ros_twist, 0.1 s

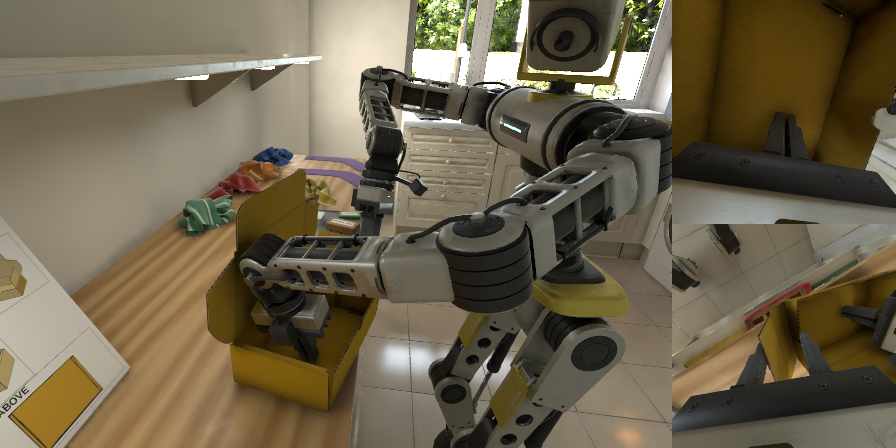R 367 28 126, 12 30 -95, 36 87 32, 44. L 477 209 18, -27 -19 -94, -92 35 19, 5. Base. Camera 448 740 487, -2 -92 -40, -100 1 2

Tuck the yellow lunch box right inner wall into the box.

right_twist: {linear: {x: 0.000, y: 0.000, z: 0.000}, angular: {x: 0.00, y: 0.00, z: 0.00}}
right_gripper: {position: 0.044}
left_twist: {linear: {x: 0.000, y: 0.000, z: 0.000}, angular: {x: 0.00, y: 0.00, z: 0.00}}
left_gripper: {position: 0.007}
cmd_vel: {linear: {x: 0.000, y: 0.000}, angular: {z: 0.00}}
